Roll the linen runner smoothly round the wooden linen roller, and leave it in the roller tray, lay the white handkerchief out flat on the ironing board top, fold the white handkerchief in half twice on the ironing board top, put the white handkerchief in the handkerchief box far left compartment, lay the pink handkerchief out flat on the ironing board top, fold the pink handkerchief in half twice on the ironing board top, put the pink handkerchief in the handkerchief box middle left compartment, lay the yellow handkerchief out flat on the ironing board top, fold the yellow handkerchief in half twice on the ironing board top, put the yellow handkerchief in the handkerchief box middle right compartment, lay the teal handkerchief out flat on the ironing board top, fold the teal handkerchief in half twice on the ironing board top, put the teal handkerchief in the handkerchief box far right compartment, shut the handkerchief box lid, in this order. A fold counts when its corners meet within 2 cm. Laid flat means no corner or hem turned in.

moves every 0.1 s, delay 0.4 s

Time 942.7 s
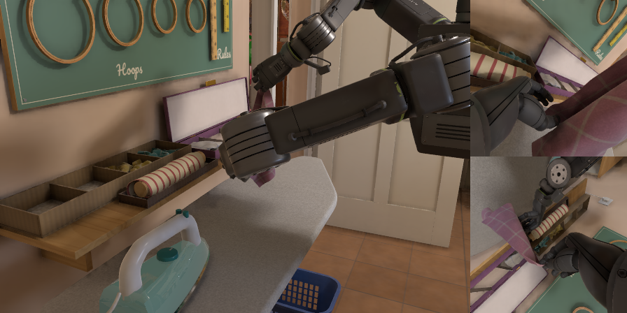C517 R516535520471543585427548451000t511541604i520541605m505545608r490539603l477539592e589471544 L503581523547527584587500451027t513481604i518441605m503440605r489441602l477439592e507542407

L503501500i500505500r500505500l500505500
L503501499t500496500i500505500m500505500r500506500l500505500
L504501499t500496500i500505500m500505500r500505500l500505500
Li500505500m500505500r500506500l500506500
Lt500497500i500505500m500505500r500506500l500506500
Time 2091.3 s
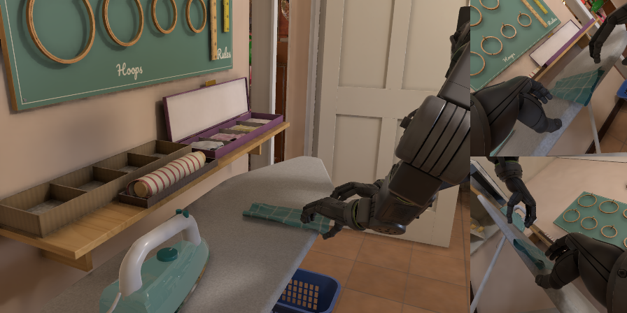C517 R569615499427567486436426480039t513514604i517566605m504565605r490566602l477568592e684581529 L548610466465584541554554436040t512487604i518435605m503434605r489434602l477432592e567533379

R494507495500499502500 L514519512511502509500
L510513509507501506500
hold
hold
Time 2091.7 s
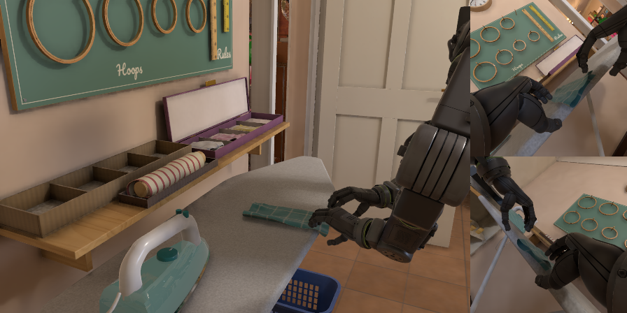C517 R567618497426565485438424479040t512513604i517566605m504565605r490566602l477568592e681582527 L552615469456572554545569444040t512487604i518435605m503434605r489434602l477432592e569543383

hold
hold
hold
L500501501
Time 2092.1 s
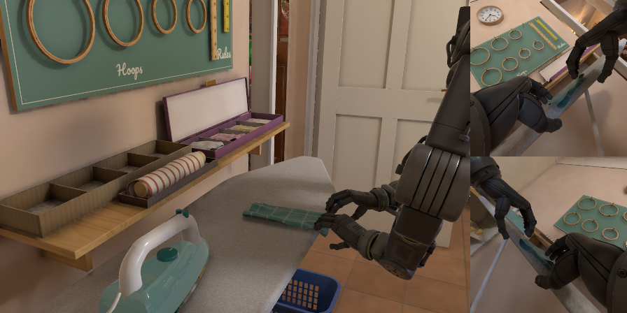C517 R565619496425564485439423479040t512513604i517566605m504565605r490566602l477568592e679582526 L555618472452564560540576449040t512487604i518435605m503434605r489434602l477432592e571551388

L499501504
L499501506
L498501508
L497501508
L497501508501500500500
L497501508
L497501508
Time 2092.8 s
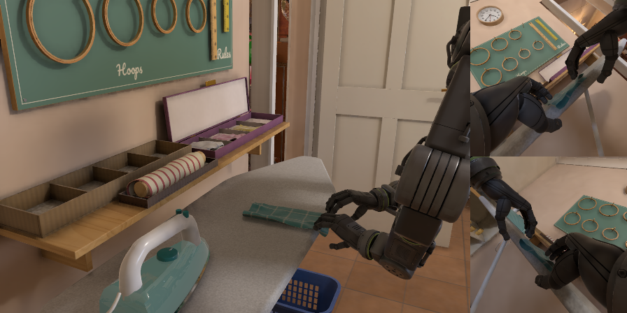C517 R565619496425564485439424479040t512513604i517566605m504565605r490566602l477568592e679582526 L555619473452564560540576449040t512487604i518435605m503434605r489434602l477432592e571552389

L497501508
L497501507
L497501507
L497501507
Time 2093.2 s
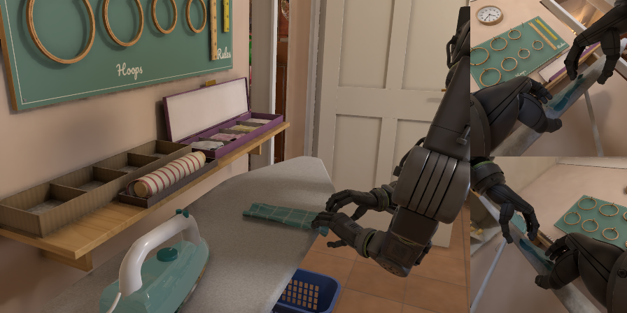C517 R565619496425564485439424479040t512513604i517566605m504565605r490566602l477568592e679582527 L554619475452564560540577450040t512487604i518435605m503434605r489434602l477432592e571553390

L497500507
L497500507
L497499507
L497499507
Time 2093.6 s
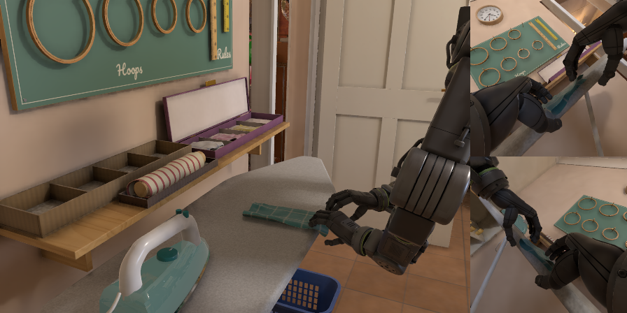C517 R565619496425564485439424479040t512513604i517566605m504565605r490566602l477568592e679582527 L553619477452564560540577450040t512487604i518435605m503434605r489434602l477432592e571554391

L498498506
L499496503
L500494501
L500493500
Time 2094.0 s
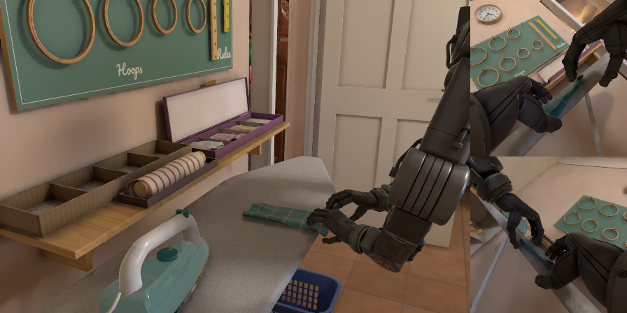C517 R565619496425564485439424479040t512513604i517566605m504565605r490566602l477568592e679582526 L552618479452564560540577450040t512487604i518435605m503434605r489434602l477432592e570554392

L501492501
L501492501
L501492500
L500493500
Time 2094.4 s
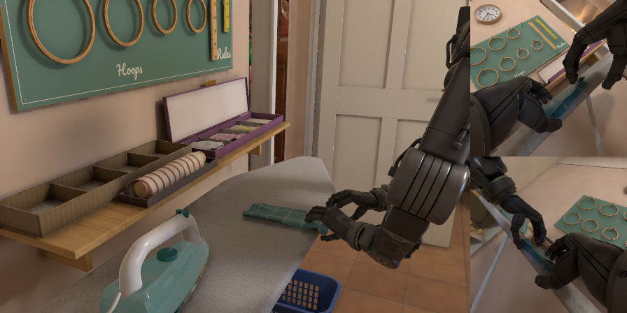C517 R565619496425564485439424479040t512513604i517566605m504565605r490566602l477568592e679582526 L551617481452564560540577450040t512487604i518435605m503434605r489434602l477432592e570554392

L500493500
L500493501
L500493501
L500494501
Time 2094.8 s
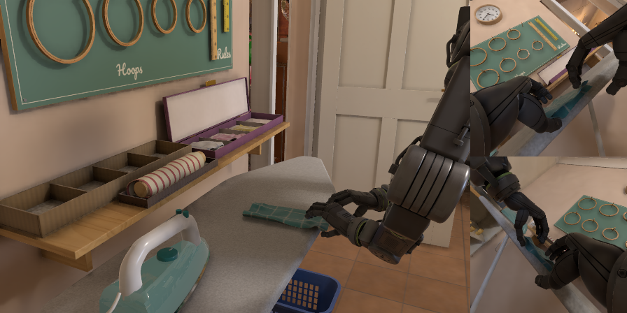C517 R565619496425564485439424479040t512513604i517566605m504565605r490566602l477568592e679582527 L551615481452564560540577450040t512487604i518435605m503434605r489434602l477432592e569553391

L500494501
L501495500
L501496500
hold
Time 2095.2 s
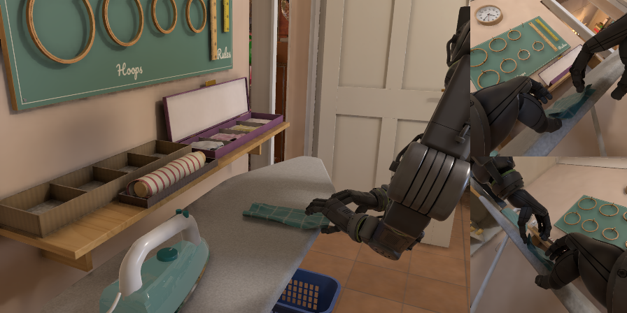C517 R565619496425564485439424479040t512513604i517566605m504565605r490566602l477568592e679582527 L551612481452564560540577450040t512487604i518435605m503434605r489434602l477432592e569551390

hold
hold
hold
L501502499t500495500i500505500m500505500r500505500l500505500
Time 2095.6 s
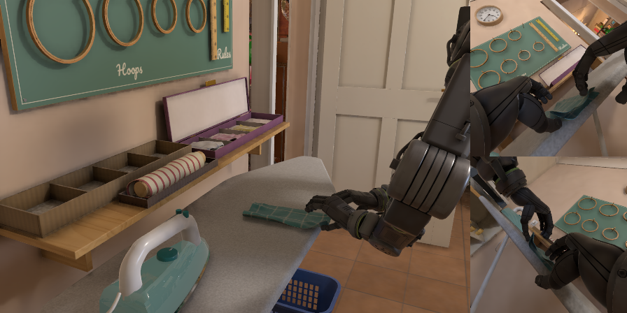C517 R565619496425564485439424479040t512513604i517566605m504565605r490566602l477568592e679582527 L551610481452564560540577450040t512487604i518435605m503434605r489434602l477432592e569550389

L502505497t500492500i500508500m500508500r500507500l500508500
L504507496t500488500i500512500m500512500r500512500l500512500
L504509495t501496500i500502500m500501500r500506500l500506500
L504510495t501492498i500504499m500502499r500506500l501505500
L504510496t500498500i500504500m500505500r500502500l501503500
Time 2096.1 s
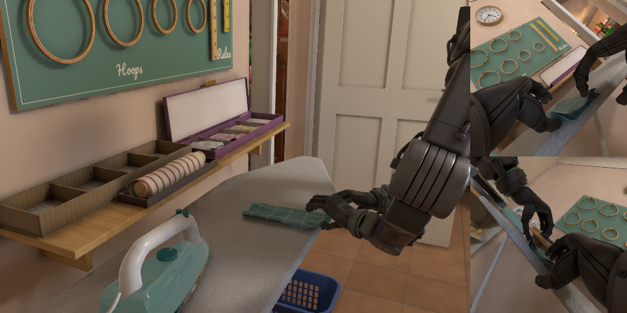C517 R565619496425564485439424479040t512513604i517566605m504565605r490566602l477568592e679582527 L551610481452564560540577450035t512485604i518437605m503437606r489437602l476435592e569550389

L503508497t500497500m500505500r500504500l500505500
Li500504500m500505500r500504500l500505500
Lt500497501i500505500m500506500r500504500l500505500
Lt500497500i500505500r500505500l500506500
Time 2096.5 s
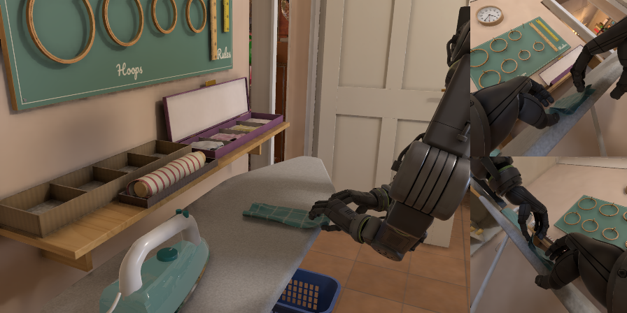C517 R565619496425564485439424479040t512513604i517566605m504565605r490566602l477568592e679582527 L552613479452564560540577450019t513475604i518444605m503443605r489446602l477444592e570551389

Lt500496500i500505500m500505500r500505500l500506500
Lt500495500i500506500m500506500r500505500l500506500
Lt500495500i500506500m500506500r500505500l500506500
Lt500495500i500506499m500506500r500505500l500505500
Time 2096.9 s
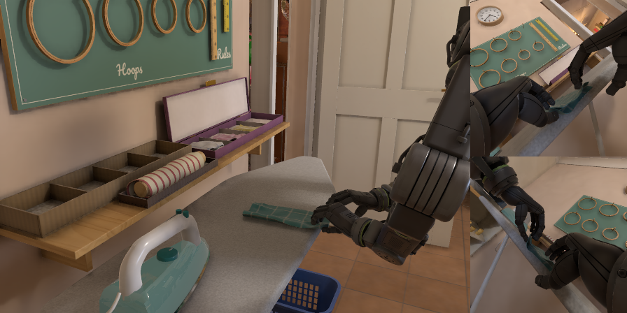C517 R565619496425564485439424479040t512513604i517566605m504565605r490566602l477568592e679582527 L553614479452564560540577450010t513473605i518450605m503450606r489450602l477450592e570552389

Lt500494500i500506498m500506499r500505500
Lt500493499r501505500
Lt500494498i499503499m500503498
Lt501487496i499507498m501505498
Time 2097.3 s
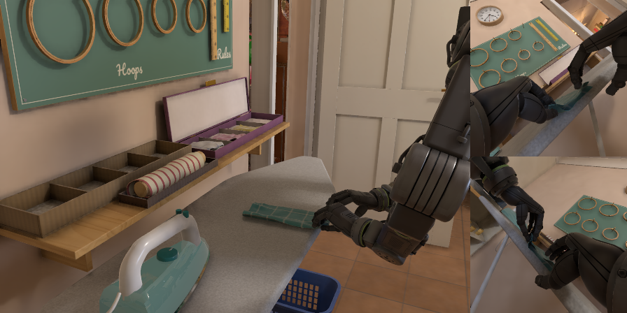C517 R565619496425564485439424479040t512513604i517566605m504565605r490566602l477568592e679582527 L553614479452564560540577450000t513469605i518456606m503457606r489456602l476457592e570552389

L501500500t501481493i498510496m501507497
R499500500 L501498499499501498500t502480493i499511496
R497499499 L501495498499501497500
R495498499 L501493498498500495500t502479492i499510496
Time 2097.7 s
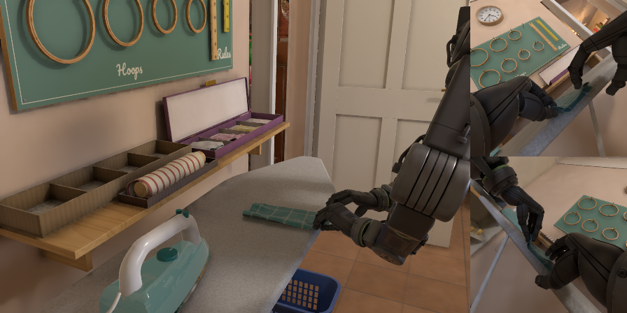C517 R565619496425564485439424479040t512513604i517566605m504565605r490566602l477568592e679582527 L553614479452564560540577450000t513469606i518457606m503459606r490462602l476460592e570552389

R495498499 L502492498498500495500m501507496
R495498500 L502492497498500495500t501479492i498511495
R495499500 L502493497498500495500
R495499500501500501500 L501493497498500494500
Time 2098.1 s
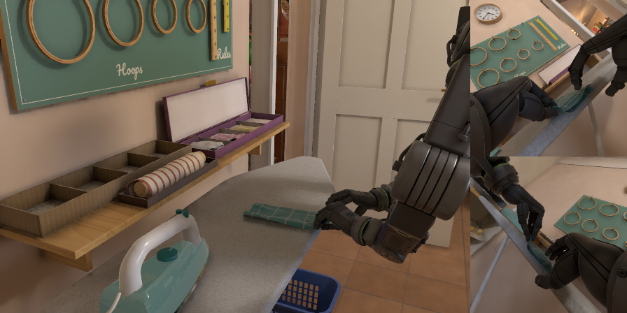C517 R565619496425564485439424479040t512513604i517566605m504565605r490566602l477568592e679582526 L553613478454565560541576449000t513469606i519458605m503460606r490462602l476460592e570551389

R494500499 L501493498498500495500i496510496
L501494499499500496500
R498500500500500500500
L501499500
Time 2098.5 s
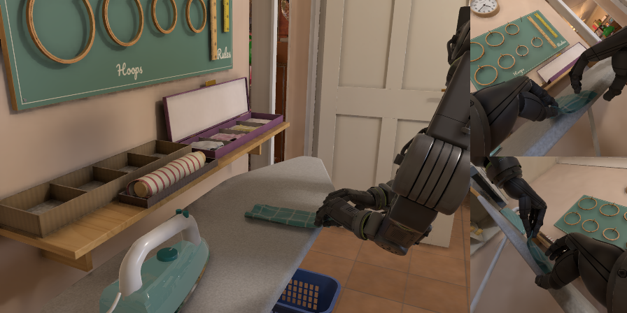C517 R563618495425564485439424479040t512513604i517566605m504565605r490566602l477568592e678583526 L553611477458569558545572448000t513468606i521459605m503460606r490462602l476460592e569547386

hold
R500501500
hold
hold
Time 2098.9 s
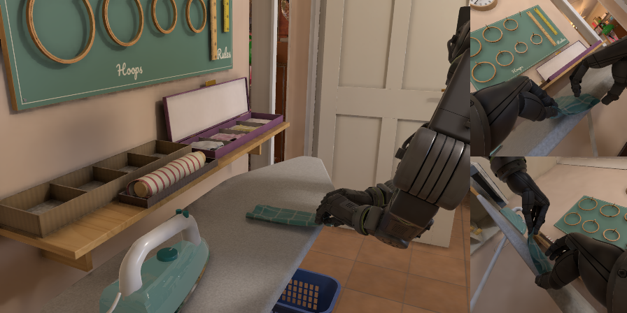C517 R562618495424564485439423478040t512513604i517566605m504565605r490566602l477568592e676583526 L553609477460572557548569447000t513468605i520459605m503460606r490462602l477460592e569545385

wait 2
R501503500
R501506500
R500507500
R500507500
R498506499
R497504498
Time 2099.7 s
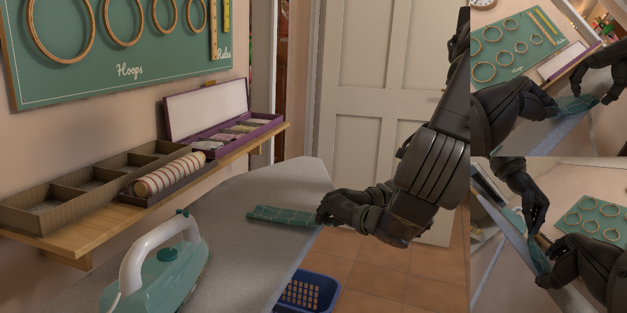C517 R562618495425564485439423479040t512513604i517566605m504565605r490566602l477568592e676583526 L554609477461572558549569447000t513468605i520459605m503460606r490462602l476460592e569545385

R495503497
R494502497
R493502497
R492501497
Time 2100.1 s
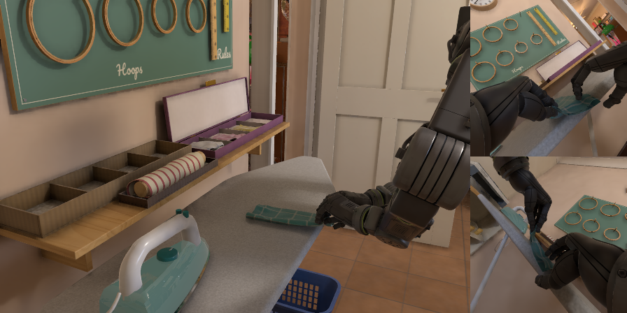C517 R562620495425564485439423479040t512513604i517566605m504565605r490566602l477568592e675583526 L554609477461572558549569447000t513468605i520459605m503460606r490462602l476460592e569545385

R493501497
R494501497
R495500497
R495500497
